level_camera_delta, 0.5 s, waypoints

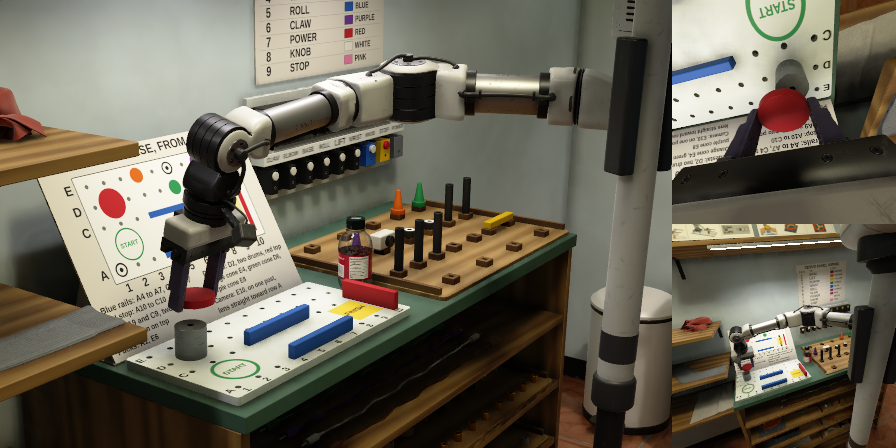R -191 471 1323, -19 97 14, -58 0 -81, 56. Base. Camera 568, 0 27 96, 100 -1 0

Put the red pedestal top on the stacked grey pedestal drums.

R496513485500500501490 B500500500
